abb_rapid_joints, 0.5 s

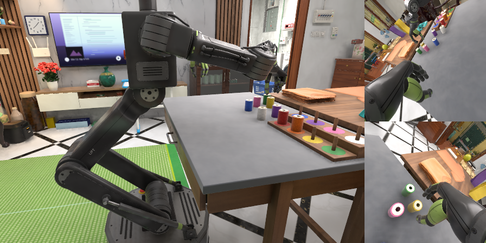R joints 73 4 -71 68 44 -71 41, 603 70 829, 0 -1 -100, 94 35 -1, 54, tips 15 13 125, 24 81 126, 6 81 125, -10 40 66, -21 39 60. L joints 90 112 -90 131 108 -51 -28, 305 358 884, 7 -6 -100, -76 65 -9, 30, tips 15 -25 124, 21 -69 126, 4 -69 125, -12 -69 122, -28 -72 109. Torso joints 311. Base. Camera -14 -855 1041, 16 93 -33, 98 -18 -2
T_ROB_R: MoveAbsJ [73.0,4.0,-71.0,67.8,44.0,-70.6,40.7], vmax, fine, tool0;
T_ROB_R: g_MoveTo 53.6;
T_ROB_R: Set_thumb [14.6,12.7,124.9];
T_ROB_R: Set_index [23.5,81.2,125.7];
T_ROB_R: Set_middle [6.4,81.5,125.5];
T_ROB_R: Set_ring [-9.8,39.9,66.1];
T_ROB_R: Set_little [-21.0,38.9,59.6];
T_ROB_L: MoveAbsJ [89.6,112.3,-90.2,131.1,108.1,-51.0,-28.4], vmax, fine, tool0;
T_ROB_L: g_MoveTo 29.6;
T_ROB_L: Set_thumb [14.8,-24.7,124.4];
T_ROB_L: Set_index [21.1,-69.2,125.6];
T_ROB_L: Set_middle [3.9,-69.3,125.5];
T_ROB_L: Set_ring [-12.5,-69.4,121.8];
T_ROB_L: Set_little [-27.7,-71.9,109.4];
Set_torso [311.4];
Set_base [0.0,0.0,0.0];

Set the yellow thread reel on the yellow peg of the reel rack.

T_ROB_R: MoveAbsJ [68.8,3.2,-72.5,64.9,40.6,-65.4,40.7], vmax, fine, tool0;
T_ROB_R: g_MoveTo 54.0;
T_ROB_R: Set_thumb [14.7,12.4,124.9];
T_ROB_R: Set_index [23.5,80.6,125.7];
T_ROB_R: Set_middle [6.3,80.8,125.5];
T_ROB_R: Set_ring [-9.9,40.2,65.5];
T_ROB_R: Set_little [-20.6,38.7,59.5];
T_ROB_L: MoveAbsJ [89.6,112.3,-90.2,131.1,108.2,-51.0,-28.4], vmax, fine, tool0;
T_ROB_L: g_MoveTo 29.5;
T_ROB_L: Set_thumb [15.0,-25.1,124.2];
T_ROB_L: Set_index [21.1,-69.5,125.6];
T_ROB_L: Set_middle [3.9,-68.6,125.3];
T_ROB_L: Set_ring [-12.8,-68.9,121.7];
T_ROB_L: Set_little [-27.7,-72.1,109.4];
Set_base [0.1,0.0,0.0];
